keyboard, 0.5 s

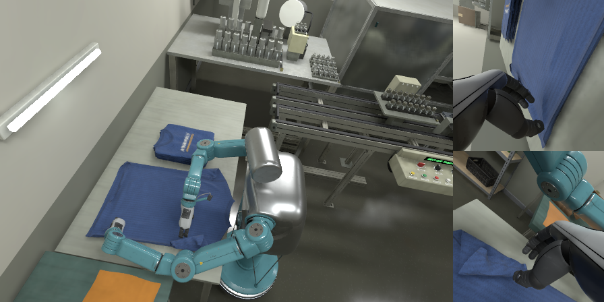R -44 1101 516, 0 100 1, -23 1 -97, 34, tips 15 22 124, 21 71 126, 4 72 125. L -382 1142 502, -53 84 8, -14 0 -99, 35, tips 15 -21 124, 21 -72 126, 4 -72 125. Base. Camera 1219, 9 73 68, 99 -13 0

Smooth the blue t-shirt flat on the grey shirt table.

R> d10 f10 s4 e1 L> f9 w2 x1
